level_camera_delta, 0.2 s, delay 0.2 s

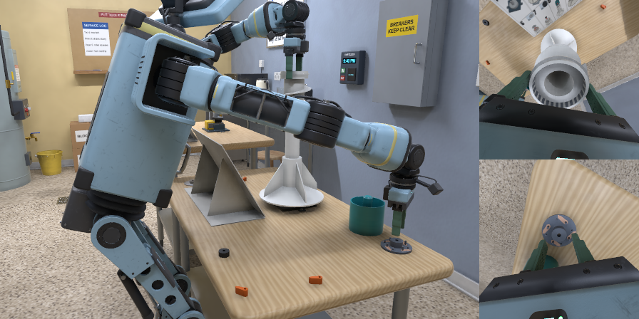R 439 432 953, 0 100 0, -56 0 -83, 48. L 190 20 1316, 0 100 0, 41 0 91, 103. Base. Camera 494, 0 24 97, 100 1 0

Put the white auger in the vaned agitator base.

R500500500 L500507499500500500490
